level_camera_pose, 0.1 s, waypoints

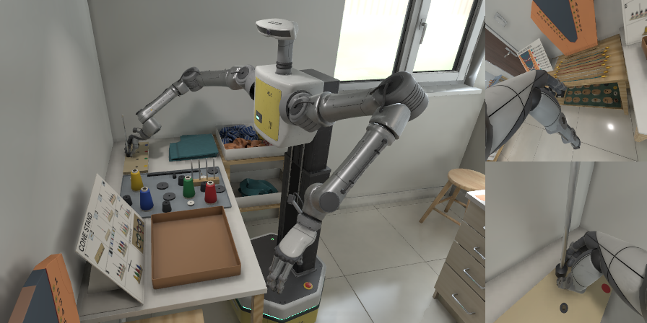R -617 910 1709, -37 89 -28, -60 0 80, 33, tips 14 26 134, 26 75 136, 7 75 135, -11 43 68. L 133 734 687, 0 100 0, 67 0 74, 104, tips 9 10 133, 25 -112 135, 6 -113 135, -11 -113 131. Base. Camera 948, 1 49 87, 100 -2 0
R346727677463589472440500580033t500500500i500500500m500500500r500500500 L533684422500600500567500574104t500500500i500500500m500500500r500500500 B500500500

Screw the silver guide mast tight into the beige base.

R346727678474588461417500556032i500500499r500500501 L533683422500600500567500574104
